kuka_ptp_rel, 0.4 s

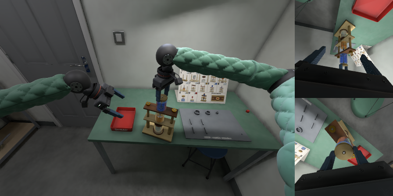R joints 85 48 -76 128 93 -100 41, 587 -139 320, 0 0 -100, -64 77 0, 56. L joints 76 58 -74 136 91 -57 -19, 559 70 306, 10 -65 -75, 99 -3 16, 110. Torso joints 676. Base. Camera 147 -9 685, 76 -9 -64, -12 -99 0

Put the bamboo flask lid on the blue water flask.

R: PTP_REL {A1 -0.40, A2 0.11, A3 -0.10, A4 0.06, A5 -0.44, A6 0.16, A7 -0.12}
R: GRIP(46.2)
